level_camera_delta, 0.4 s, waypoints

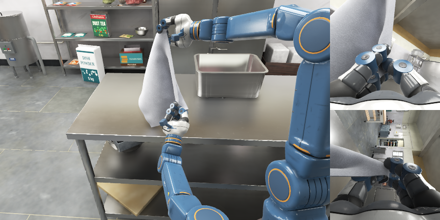R -8 221 823, -85 14 51, -10 -99 10, 0, tips 0 -5 110, 18 7 113, -17 7 113. L 44 487 727, 18 -53 83, 79 -43 -44, 0, tips 0 -1 110, 24 1 114, -25 3 113. Camera 635, -1 56 83, 100 2 0

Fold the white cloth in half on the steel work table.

R500500500500500500500t500509492i497491493m502491493 L500500500500500500525t500526505i490476503m511474504
